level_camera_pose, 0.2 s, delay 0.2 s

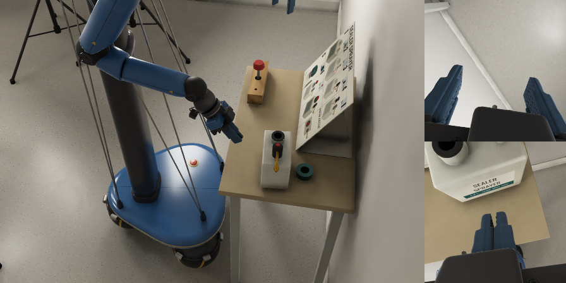R 36 1165 1024, 56 82 -15, -26 0 -97, 5. L 244 1142 1709, 0 100 0, -62 0 78, 76. Base. Camera 1326, -3 76 66, 100 4 0
R509791506556582485474500403005 L561786677500600500438500578076 B500500500

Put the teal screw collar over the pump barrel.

R509791506556582485474500403007 B499478465
